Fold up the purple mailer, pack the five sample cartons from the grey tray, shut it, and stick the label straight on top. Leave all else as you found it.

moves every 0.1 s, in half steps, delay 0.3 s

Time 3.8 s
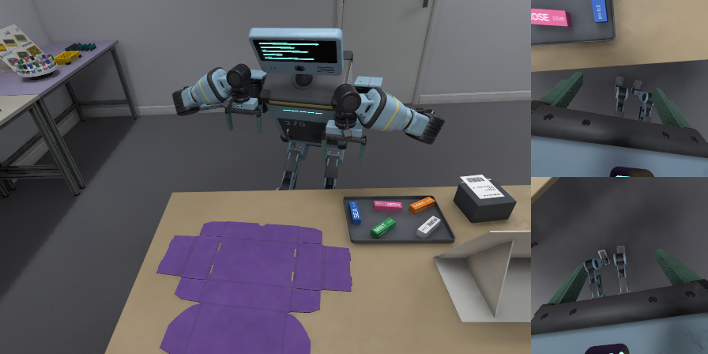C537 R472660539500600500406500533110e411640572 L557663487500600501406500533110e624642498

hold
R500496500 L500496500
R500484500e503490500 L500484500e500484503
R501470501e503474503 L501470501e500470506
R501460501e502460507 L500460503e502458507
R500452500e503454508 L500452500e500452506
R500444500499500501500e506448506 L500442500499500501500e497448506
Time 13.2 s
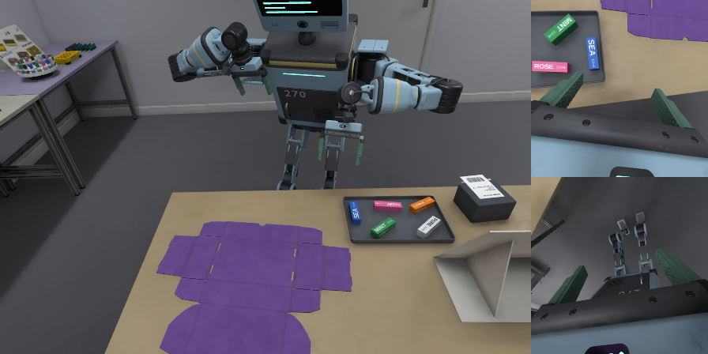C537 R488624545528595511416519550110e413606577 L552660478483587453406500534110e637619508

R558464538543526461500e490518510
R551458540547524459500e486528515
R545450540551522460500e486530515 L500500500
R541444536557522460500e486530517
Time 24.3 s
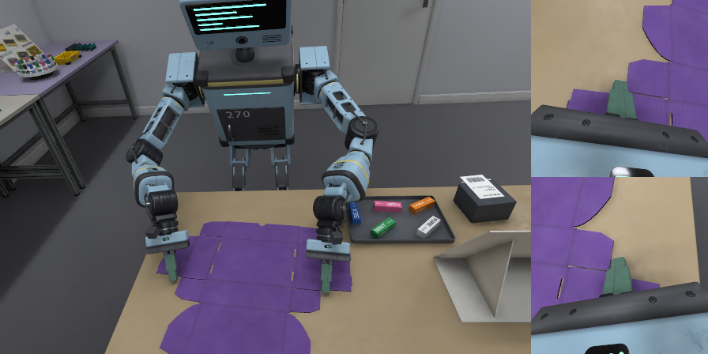C537 R427696396511576436402500482000e384657500 L530696383488571430402500518000e571641488

R455512570520504502500 L453508582523510497500
R455512573520504502500 L454510583521510495500e511488503
R455512573518506504500 L454508583520510494500
R455512573518506504500 L454510583518512495500
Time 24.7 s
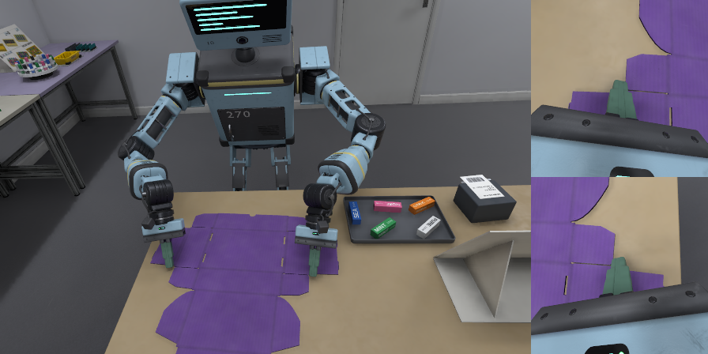C537 R420695409508583445401500485000e374656505 L522696398486579440403500523000e576639490

R457510572517506502500 L454510583518512495500
R455508573516506501500 L454510586518512495500
R454506575517506502500 L453510588518512495500e496494496
R452506576517508502500 L454510589515512495500
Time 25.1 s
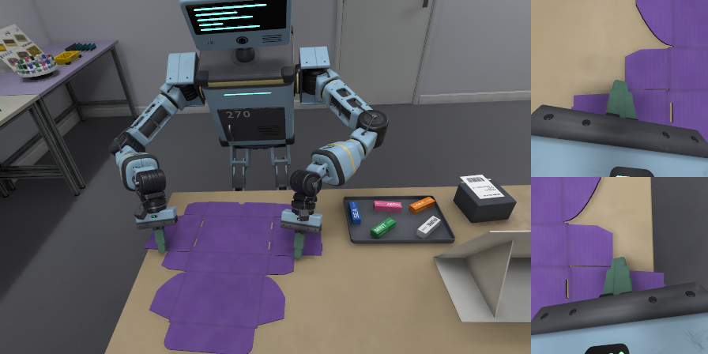C537 R410696424505589455401500489000e364656512 L513696414486586452405501530000e578637490

R455504573514508502500 L453510588515514495500
R455504573513508501500 L453510588517514497500
R457506572510508501500e457476551 L454510586513514498500
R459512569510508501500 L453508588504516501500
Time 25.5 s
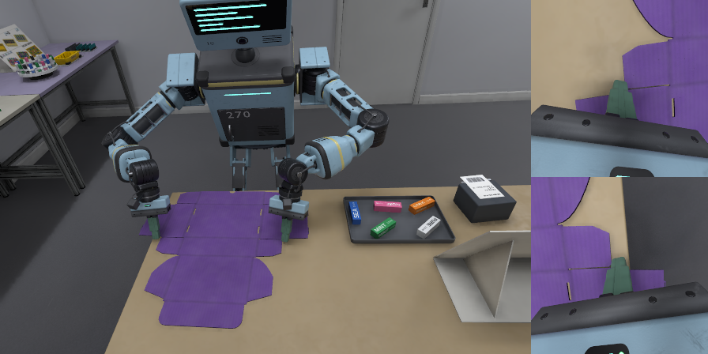C537 R401696439503593463400501494000e354654522 L505696431486591462407502538000e578636490

R463512562508508500500 L456508585497516503500e499508501
R470510552507506498500 L462508569496512504500e499508501
R478504535506506500500 L472508553499508504500e499510501
R489502517 L481508532502506504500
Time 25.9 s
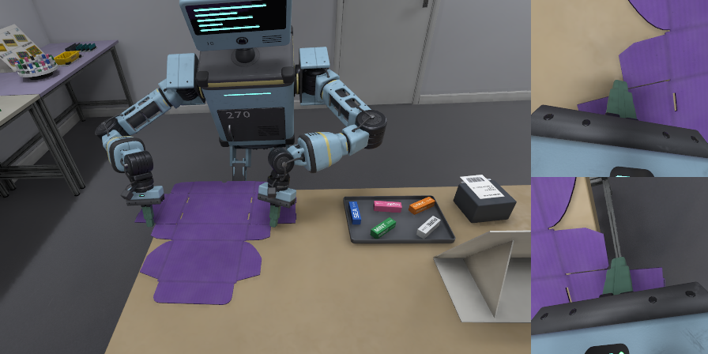C537 R392698454500595470400500500000e345650533 L496696448484594468412501547000e577637489

hold
hold
hold
R500482500 L496490507
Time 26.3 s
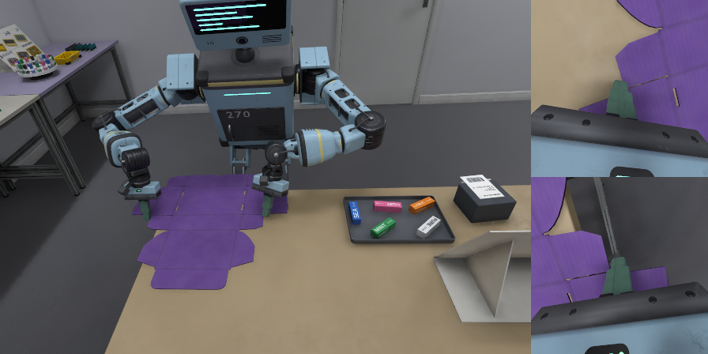C537 R387699462499596473400500504000e341647539 L490696458480592465415501553000e576638490

R500462500 L496470507
R499454501 L499454499
R500458500 L501458499
R500474500 L501474499
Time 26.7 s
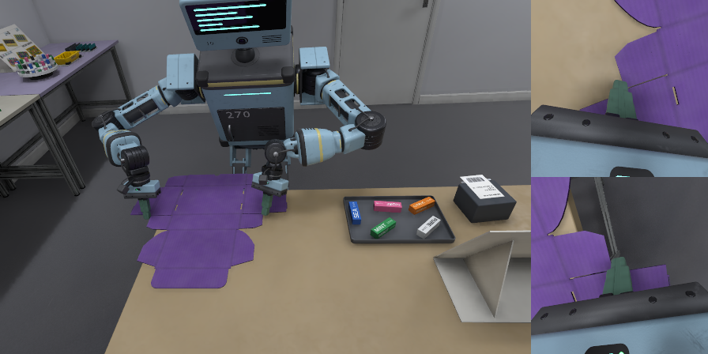C537 R387696462499596473400500504000e341646539 L490695459479592467415500553000e576637490

L500492500
hold
hold
B499499500
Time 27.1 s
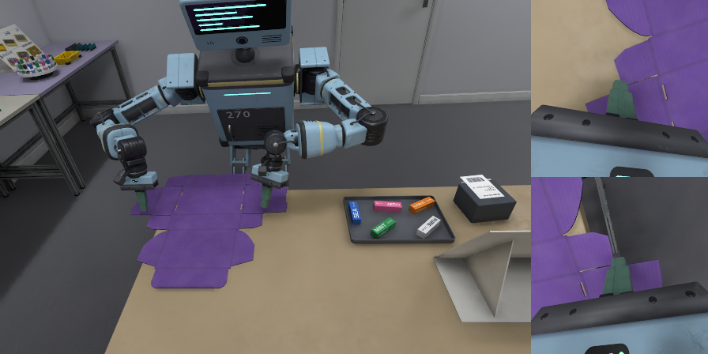C537 R387689463499596473400500504000e341644538 L490687459479592467415500553000e577634489

B496494500
B493487500
B490480500
B487474500
B485470500
